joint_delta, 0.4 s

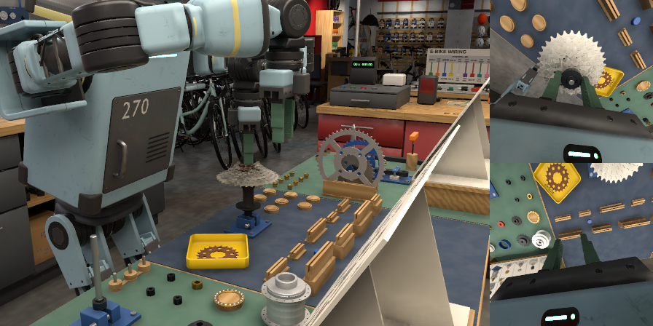R joints 115 26 -91 88 -79 95 -117, 497 -116 272, 0 0 -100, 0 100 0, 35. L joints 106 20 -92 115 92 -88 -55, 352 27 179, 0 0 -100, 51 -86 0, 37. Torso joints 493. Camera 833 -931 451, -44 86 -26, 89 45 0

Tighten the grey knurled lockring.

R500499500499500500500510 L495502505503493491256490
